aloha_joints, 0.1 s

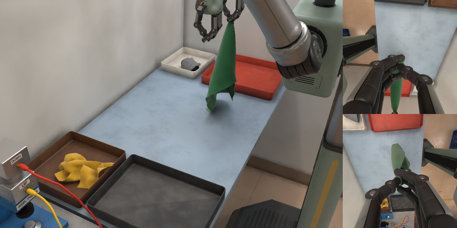R joints 152 30 -114 120 -72 51 -1, 392 -125 453, 0 0 -100, -100 3 0, 0, tips 0 -7 143, 23 -3 144, 0 10 148, -23 -2 144. L joints 152 28 -114 119 -71 50 -4, 398 115 455, 0 0 -100, 100 -2 0, 0, tips 0 3 143, 23 1 144, 0 -7 147, -23 1 144. Torso joints 780. Base. Camera -25 1227 933, 37 -74 -56, -89 -45 0
[2.650, 0.490, -1.984, 2.069, -1.241, 0.881, -0.067, 0.00, 0.000, 0.003, 0.143, 0.023, 0.001, 0.144, 0.000, -0.007, 0.147, -0.023, 0.001, 0.144, 2.657, 0.520, -1.988, 2.099, -1.249, 0.882, -0.021, 0.00, 0.000, -0.007, 0.143, 0.023, -0.003, 0.144, 0.000, 0.010, 0.148, -0.023, -0.002, 0.144, 0.780, 0.000, 0.000, 0.000]

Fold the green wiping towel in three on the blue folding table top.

[2.649, 0.489, -1.986, 2.066, -1.241, 0.880, -0.069, 0.00, 0.000, -0.003, 0.140, 0.023, 0.001, 0.144, 0.000, 0.001, 0.144, -0.023, 0.002, 0.145, 2.656, 0.519, -1.989, 2.097, -1.249, 0.882, -0.024, 0.00, 0.000, 0.000, 0.140, 0.023, -0.002, 0.144, 0.000, -0.001, 0.144, -0.023, -0.002, 0.144, 0.780, 0.000, 0.000, 0.000]
